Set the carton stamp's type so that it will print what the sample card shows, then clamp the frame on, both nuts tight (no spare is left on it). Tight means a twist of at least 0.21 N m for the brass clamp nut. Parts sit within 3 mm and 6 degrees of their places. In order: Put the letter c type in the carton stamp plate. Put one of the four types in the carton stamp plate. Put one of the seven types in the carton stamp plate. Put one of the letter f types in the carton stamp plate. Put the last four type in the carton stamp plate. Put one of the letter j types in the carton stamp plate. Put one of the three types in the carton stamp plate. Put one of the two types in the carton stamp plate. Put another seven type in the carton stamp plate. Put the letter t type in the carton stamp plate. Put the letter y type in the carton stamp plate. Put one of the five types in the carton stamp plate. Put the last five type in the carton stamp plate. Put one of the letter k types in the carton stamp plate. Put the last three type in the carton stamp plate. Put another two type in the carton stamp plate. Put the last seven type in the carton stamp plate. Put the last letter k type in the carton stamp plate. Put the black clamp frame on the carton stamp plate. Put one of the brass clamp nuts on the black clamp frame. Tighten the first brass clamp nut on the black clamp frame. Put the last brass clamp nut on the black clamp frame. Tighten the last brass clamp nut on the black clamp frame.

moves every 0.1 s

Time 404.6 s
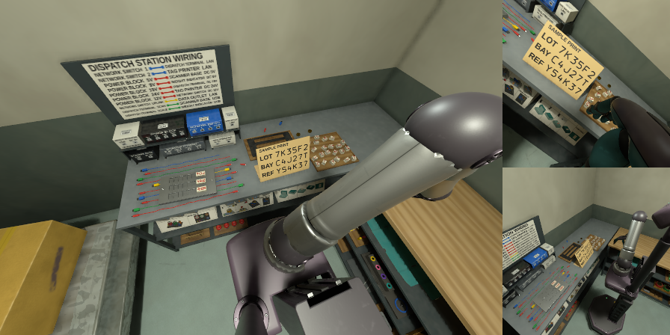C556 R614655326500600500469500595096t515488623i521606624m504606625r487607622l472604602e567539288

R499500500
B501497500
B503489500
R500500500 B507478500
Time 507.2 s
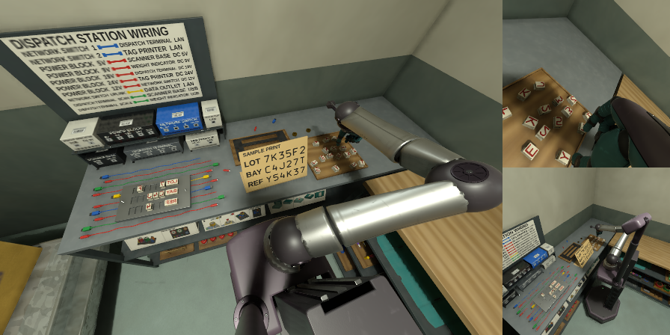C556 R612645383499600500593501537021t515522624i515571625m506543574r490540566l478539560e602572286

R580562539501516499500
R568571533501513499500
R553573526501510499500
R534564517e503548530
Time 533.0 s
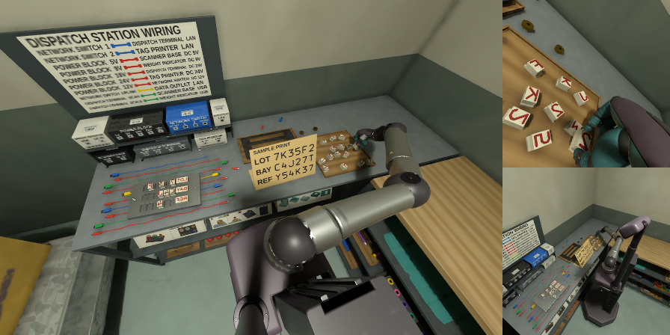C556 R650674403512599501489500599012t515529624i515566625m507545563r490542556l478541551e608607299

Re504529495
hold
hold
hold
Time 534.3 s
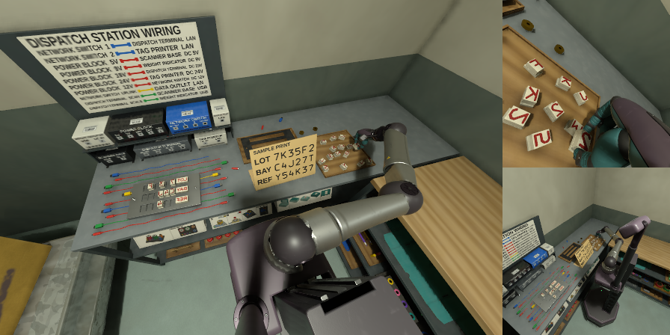C556 R649674403512599501489500599012t515529624i515566625m507545563r490542556l478541551e609613297

Re489450516
Re488460515
Re490473514
Re491481511
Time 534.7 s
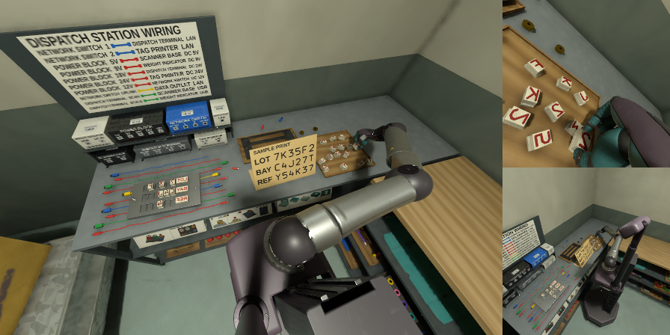C556 R650674403512599501489500599012t515529624i515566625m507545563r490542556l478541551e606599302

hold
hold
hold
hold
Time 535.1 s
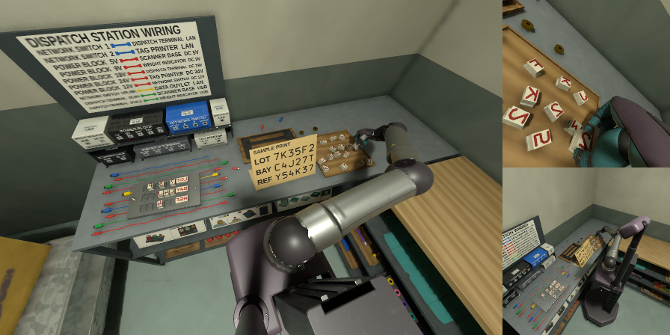C556 R650674403512599501489500599012t515529624i515566625m507545563r490542556l478541551e605596304

hold
R499464499e501490492
R499429498e502482486
R500397498e499473485
R499385498e493468493
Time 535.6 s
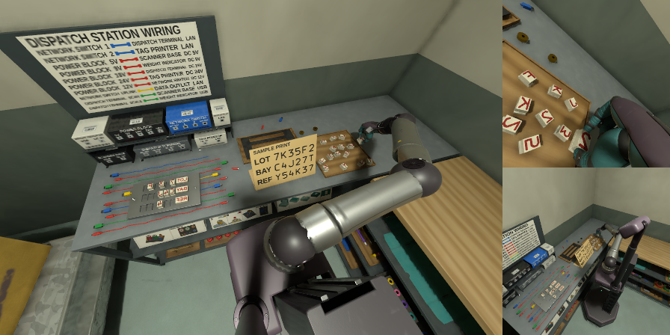C556 R649658403512599502489500599012t515529624i515566625m507545563r490542556l478541551e605592300

R499381498
R497386499
R496415499
R497449499
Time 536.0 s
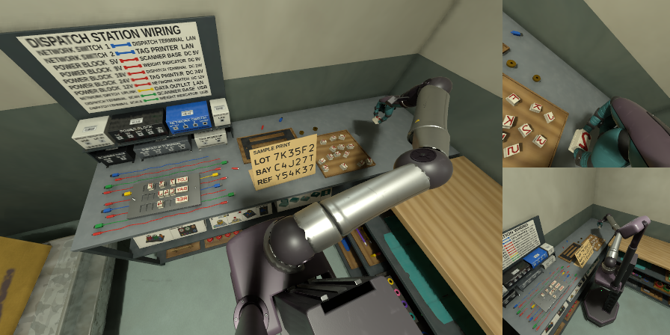C556 R650625403512599502489500599012t515529624i515566625m507545563r490542556l478541551e601581302

hold
hold
hold
hold
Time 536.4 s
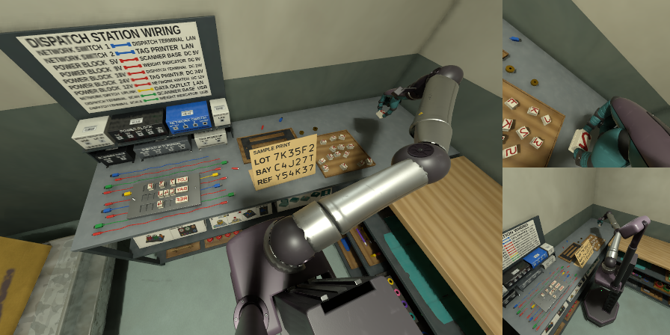C556 R649619403512599501489500599012t515529624i515566625m507545563r490542556l478541551e599580304

R493500494500495500500
R484502488500489500500
R468505479500478500500e513501468
R452508470500467500500
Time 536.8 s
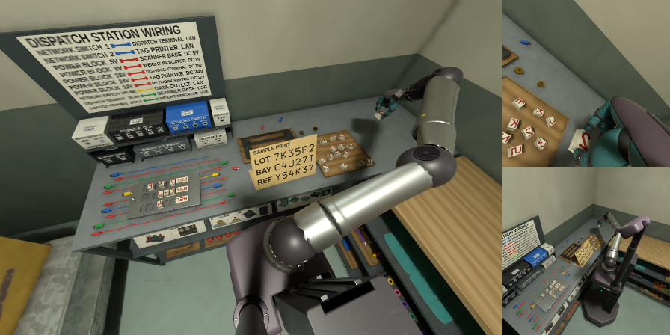C556 R646620401512599502480500598012t515529624i515566625m507545563r490542556l478541551e601579299

R437511460500457500500
R427512454500451500500
R421513450500447501500
R418513450500445501500
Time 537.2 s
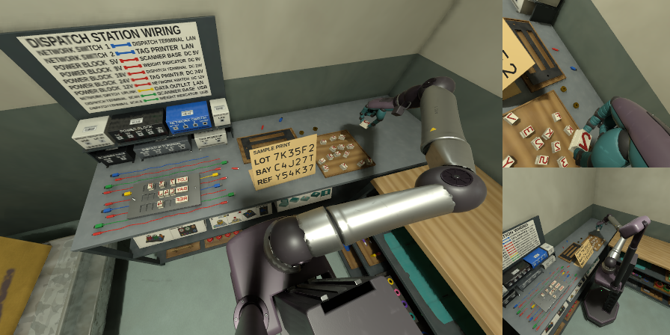C556 R626624389510599507438501578012t515529624i515566625m507545563r490542556l478541551e605580285

R416513452500444501500
R415512455500444501500
R413512458500444501500
R412512459499444501500
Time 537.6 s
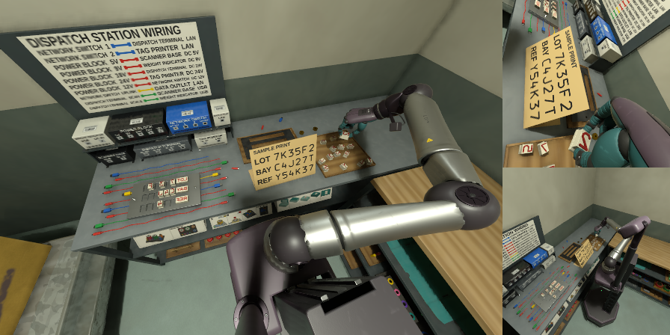C556 R600628376505599512405501532012t515529624i515566625m507545563r490542556l478541551e607582279

R411513462499444501500
R410514465499444501500e501511521
R410514467499445501500e499512530
R410514469499445501500
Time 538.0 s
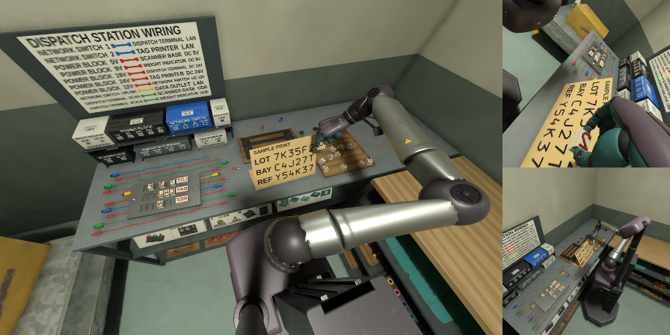C556 R573632366497599512403501474012t515529624i515566625m507545563r490542556l478541551e608585283

R410514470499445501500
R409514471499444501500
R409513471499444501500
R408513471499444500500
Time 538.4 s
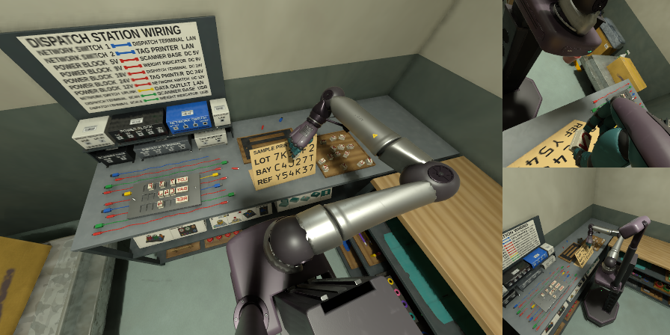C556 R545636357491599508434500425012t515529624i515566625m507545563r490542556l478541551e604587298

R408513473500445500500
R406514475500445500500
R405515478500445501500
R405515480500445501500e420509585
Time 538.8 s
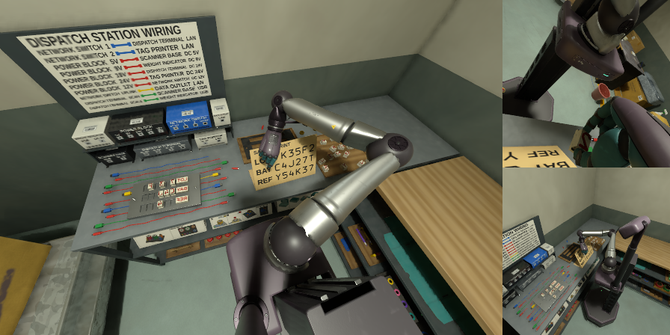C556 R517641350488599502486500401012t515529624i515566625m507545563r490542556l478541551e591587322

R405513483500446500500e407511580
R405511485500446500500e394502569
R405512485500446500500e383488553
R405513485500445500500e374475535
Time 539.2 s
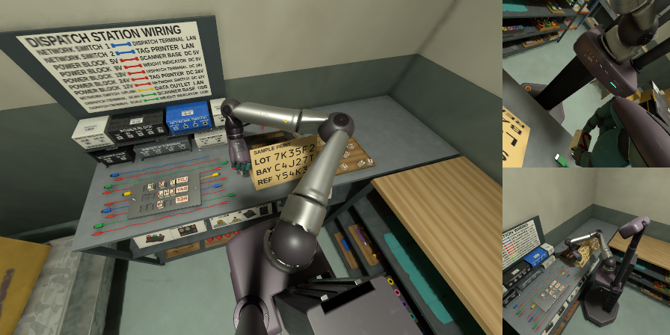C556 R488645346489599494542500409012t515529624i515566625m507545563r490542556l478541551e562588345

R406514486500445501500e369467516
R406513488500445501500e366465498
R405513491500445501500e368469482
R405513494501445501500e371476468
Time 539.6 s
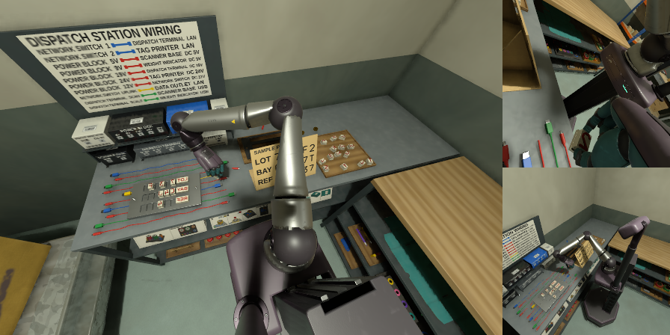C556 R464649343493599489581499442012t515529624i515566625m507545563r490542556l478541551e522578349

R405513496501445501500e377484456
R405512498501445501500e387495449
R404512500501445501500e397506444
R404512502501445501500e406516440
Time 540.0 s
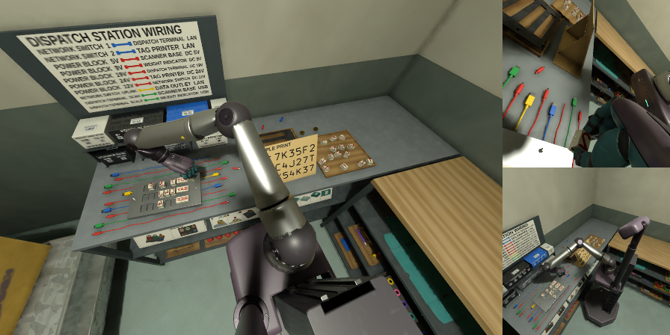C556 R435653342500599486600499496012t515529624i515566625m507545563r490542556l478541551e486575336

R404513504501445501500e417527441
R405513505502445502500
R408514505502446502500
R414514505502448501500
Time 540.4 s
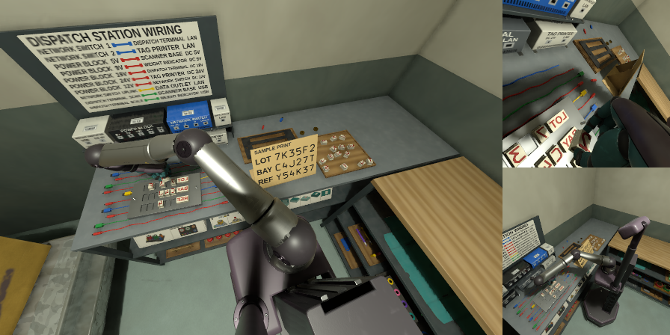C556 R402658344507599489582501557012t515529624i515566625m507545563r490542556l478541551e462585319

R428515505502456501500
R445515505502465501500
R466513504501477501500
R482509503
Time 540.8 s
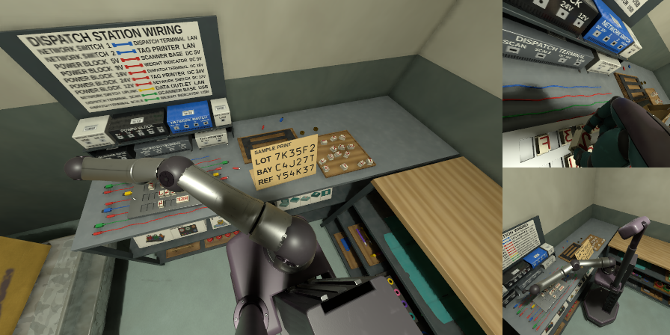C556 R383662346511599493553500585012t515529624i515566625m507545563r490542556l478541551e452597308

hold
hold
R501501500
hold
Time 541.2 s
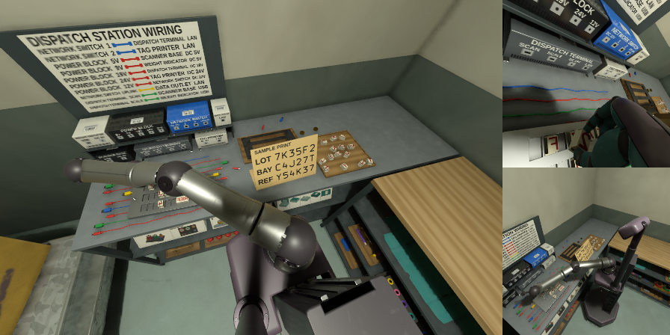C556 R381664347511599494548500587012t515529624i515566625m507545563r490542556l478541551e450599307

hold
hold
hold
R504499500
R505499500
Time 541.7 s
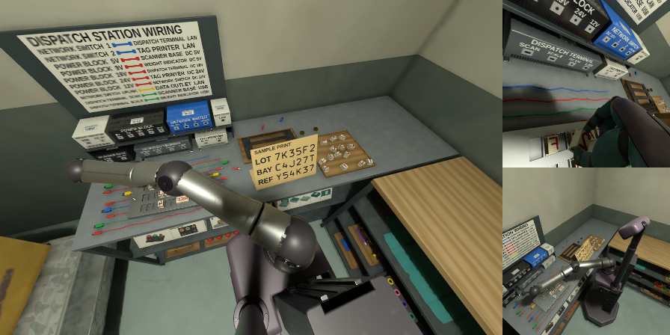C556 R381664347511599494549500587012t515529624i515566625m507545563r490542556l478541551e451599307

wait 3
R502499499
hold
hold
R500501499501497499500
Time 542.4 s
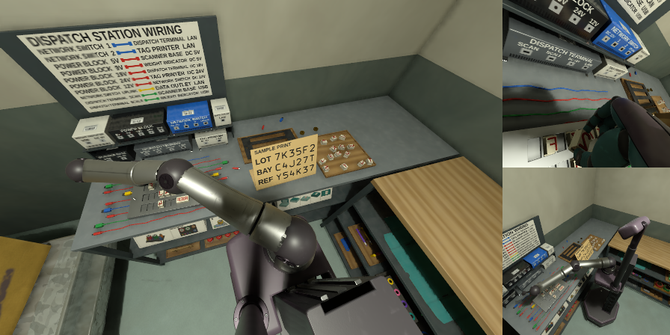C556 R381664347511599494549500587012t515529624i515566625m507545563r490542556l478541551e451598308

R497503499501492498500
R492508498502484496500
R488514498502477494500
R484519497503470492500
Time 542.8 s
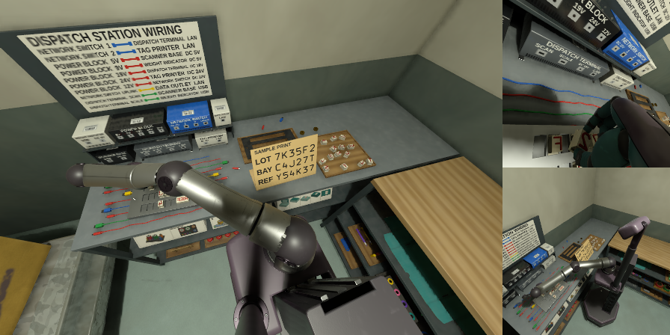C556 R379667347516599498534497594012t515529624i515566625m507545563r490542556l478541551e450599307

R481521497504466492500
R480518496506464492500
R481515496506465493500
R484512495506470494500
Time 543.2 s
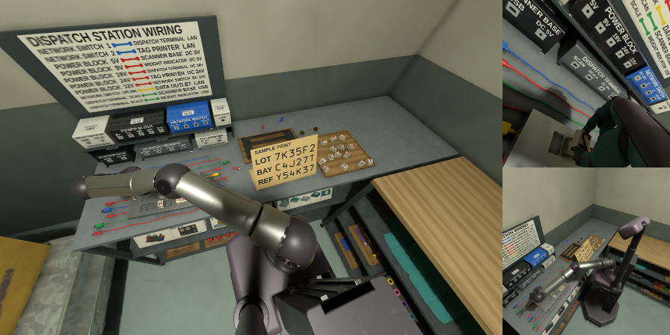C556 R373673346523597510497491600012t515529624i515566625m507545563r490542556l478541551e450600306

R488511496505476496500
R492510497503484497500
R496507498
R499504499
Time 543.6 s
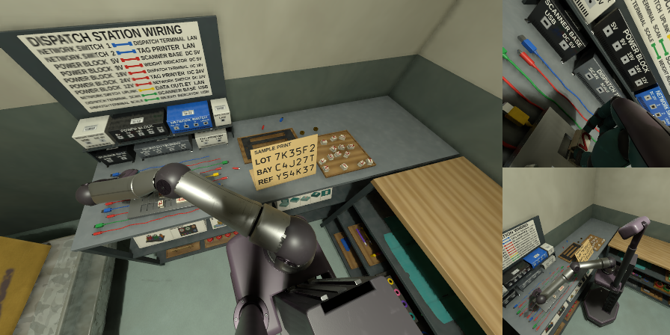C556 R370676346525595517479488597012t515529624i515566625m507545563r490542556l478541551e450599306

hold
hold
R502499500500500501500
hold
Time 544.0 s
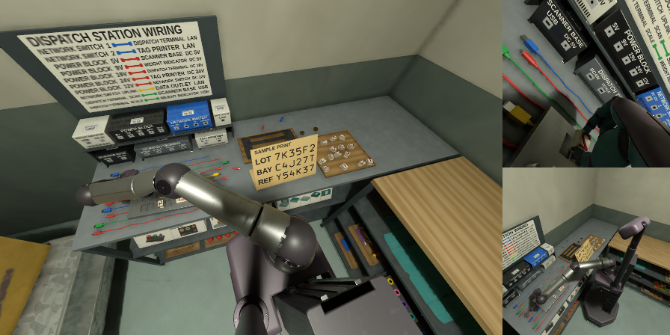C556 R370676346524595517479488597012t515529624i515566625m507545563r490542556l478541551e450600306

hold
hold
R501504498
R502508497
R502511497
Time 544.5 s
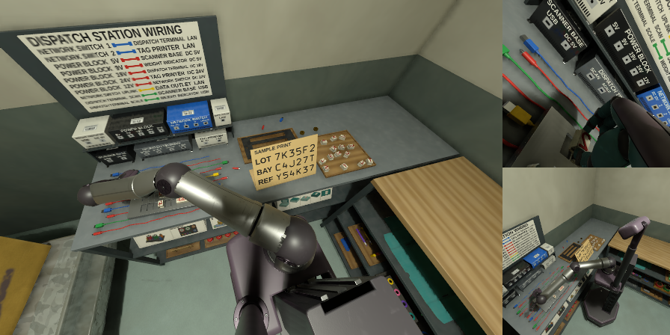C556 R370677346524596517479488597012t515529624i515566625m507545563r490542556l478541551e450600306

R502511498501500501500
R502509499
R502507499
R500505497500500500500
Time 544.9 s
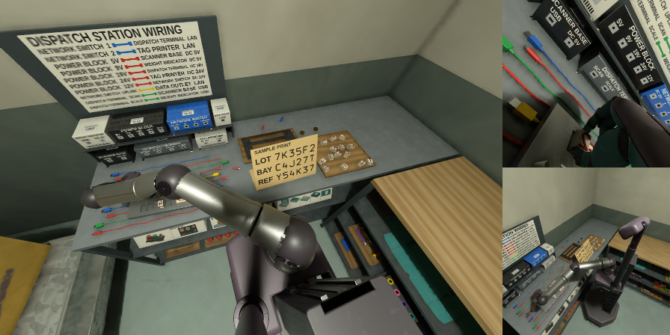C556 R370681346523596518479487597012t515529624i515566625m507545563r490542556l478541551e449601306

R499503495
R499502495496500503500
R501501498493500506500
R504504501488500509500
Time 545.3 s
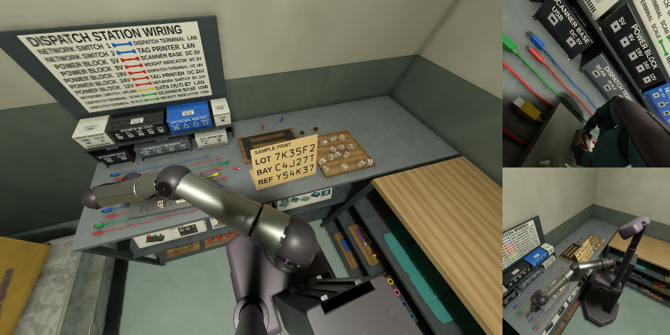C556 R369682345522596516479489597011t514530624i515567625m507545563r490542556l478541551e450602306

R506506504486500511500t503515496r500501499
R505505503488500509500
hold
Re503496503
